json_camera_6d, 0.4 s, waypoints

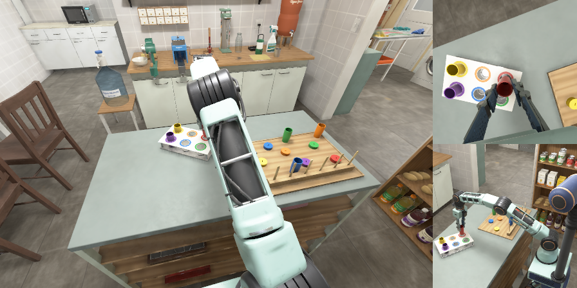R -50 -94 869, -1 69 72, 99 -10 10, 37. Base. Camera 643, 0 -74 -67
{"arm": {"position": [-0.050, -0.094, 0.869], "rotation": [-0.140, -0.717, 0.682, 0.990, -0.097, 0.101], "gripper": 0.037}, "base": [0.000, 0.000, 0.000]}

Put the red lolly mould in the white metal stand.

{"arm": {"position": [-0.050, -0.058, 0.901], "rotation": [-0.150, -0.717, 0.681, 0.989, -0.099, 0.113], "gripper": 0.028}, "base": [0.000, 0.000, 0.000]}
